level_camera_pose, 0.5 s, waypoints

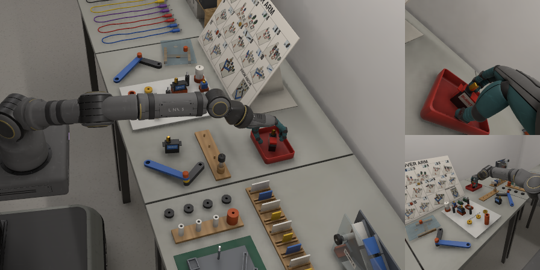R 235 1098 1093, 33 94 1, 94 -33 3, 46, tips 13 10 105, 17 69 105, 3 69 105. Camera 1134, 3 71 71, 100 -4 0
R559774523533594501594467503046t500500500i500500500m500500500

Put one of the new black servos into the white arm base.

R557763523533594502594467506047t500499499i500499500
